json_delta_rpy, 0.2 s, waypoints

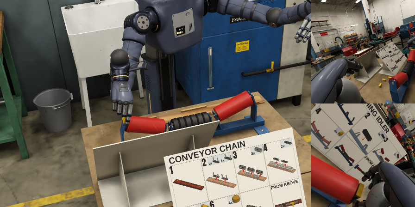R 452 -558 179, -5 -18 -98, 93 -36 2, 30, tips 15 15 124, 15 78 126, 6 43 74, -10 40 65, -21 39 58. L 655 161 336, -9 -62 -78, -50 71 -50, 96, tips 15 12 123, 21 -106 124, 4 -106 125, -13 -107 122, -28 -104 102. Camera 1650 -1204 1079, -71 47 -53, 58 81 -7

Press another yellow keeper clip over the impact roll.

{"right": {"position": {"x": 0.6, "y": 2.1, "z": 5.3}, "thumb": {"thumb_x": 0.3, "thumb_y": -0.1, "thumb_z": 0.0}, "index": {"index_x": 0.0, "index_y": -0.2, "index_z": -0.3}, "middle": {"middle_x": 0.0, "middle_y": 0.1, "middle_z": -0.2}, "ring": {"ring_x": 0.0, "ring_y": 0.0, "ring_z": 0.8}, "little": {"little_x": 0.1, "little_y": 0.0, "little_z": 0.8}}, "left": {"position": {"x": 0.0, "y": -0.1, "z": 0.0}}}
